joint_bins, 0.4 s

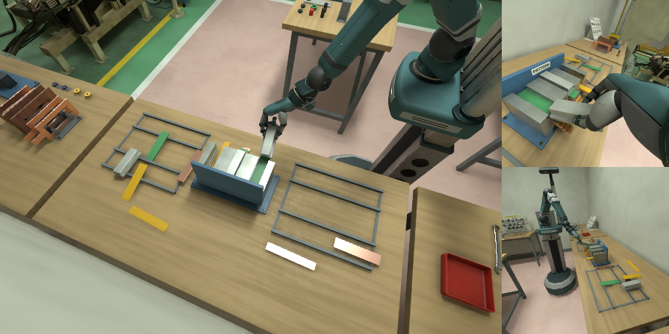R joints -40 36 114 -16 42, 495 407 166, -6 47 -88, 99 13 0, 15, tips 15 26 124, 15 67 125, 7 45 63. Torso joints 743. Base. Camera 344 910 842, 21 -46 -87, -92 -40 -1

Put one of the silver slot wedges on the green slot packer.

127 131 126 126 126 1 128 128 128 128 128 128 128 128 128 128 128 128 128
